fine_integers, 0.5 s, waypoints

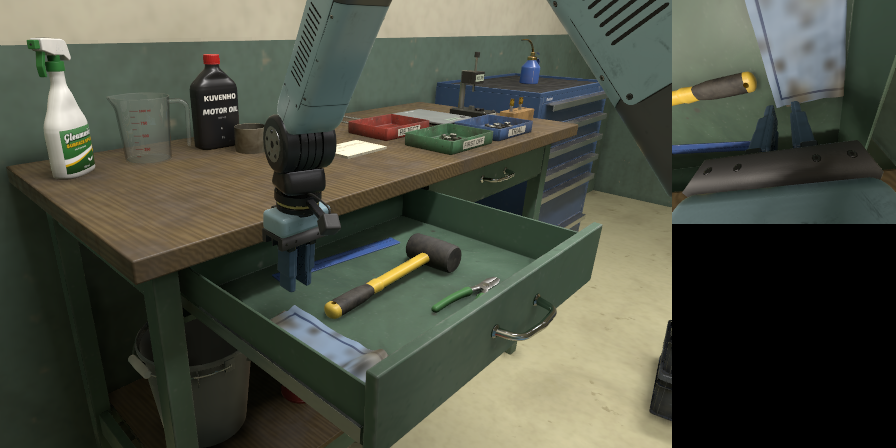R 563 -451 77, 5 -5 -100, 71 70 0, 22. Camera 493 259 457, 1 -93 -37, -100 -1 1
56268,-45147,7681,11841,28440,-413,2174

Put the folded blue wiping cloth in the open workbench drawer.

56972,-46015,5986,11771,28429,-433,2174
